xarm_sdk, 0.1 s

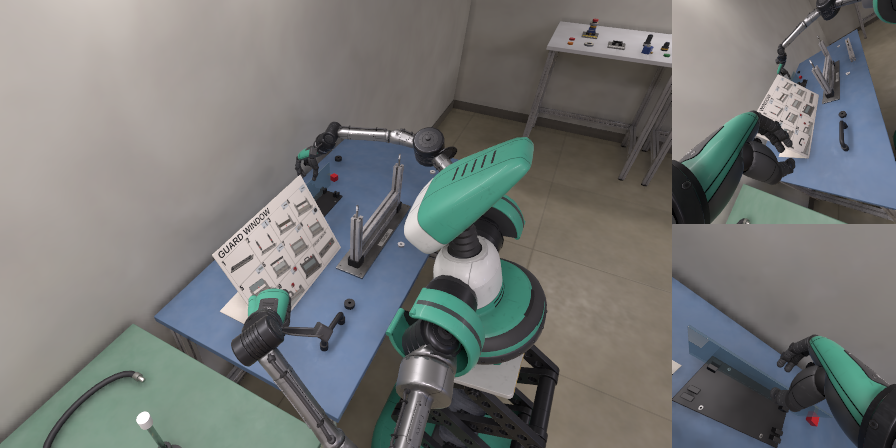R 750 -327 907, -2 -1 -100, 100 2 -2, 33, tips 15 23 125, 24 70 126, 6 71 126, -10 40 66, -22 39 59. L 368 352 1073, 14 -22 -97, -51 82 -26, 16, tips 15 -31 124, 24 -62 125, 6 -62 125, -10 -41 66, -22 -39 60. Base. Camera 5 748 1791, 38 -65 -65, -87 -50 -1
right.set_servo_cartesian([750.1, -327.2, 907.0, -178.7, 0.3, 91.1])
right.set_gripper_position(288)
right.move_thumb(14.9, 23.0, 124.8)
right.move_index(23.5, 70.3, 125.8)
right.move_middle(6.0, 70.9, 125.8)
right.move_ring(-10.1, 39.9, 66.1)
right.move_little(-21.6, 39.2, 59.1)
left.set_servo_cartesian([368.0, 352.5, 1073.4, -165.0, 0.0, -147.8])
left.set_gripper_position(139)
left.move_thumb(14.6, -31.4, 123.9)
left.move_index(23.7, -62.2, 125.1)
left.move_middle(5.9, -62.1, 124.8)
left.move_ring(-10.2, -40.5, 66.2)
left.move_little(-21.6, -38.8, 59.5)
base.move(0.0, 0.0, 0.0)

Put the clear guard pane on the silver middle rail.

right.set_servo_cartesian([750.4, -327.1, 882.5, -178.8, 0.3, 91.1])
right.set_gripper_position(227)
right.move_thumb(14.9, 27.0, 123.8)
right.move_index(23.5, 67.3, 124.8)
right.move_middle(6.0, 68.9, 124.8)
right.move_ring(-10.1, 39.8, 66.1)
right.move_little(-20.8, 39.2, 58.5)
left.set_servo_cartesian([367.9, 352.4, 1073.5, -165.0, 0.0, -147.8])
left.move_thumb(14.9, -30.7, 123.9)
left.move_index(23.7, -62.5, 125.1)
left.move_ring(-10.3, -40.6, 66.2)
left.move_little(-21.4, -38.8, 59.6)
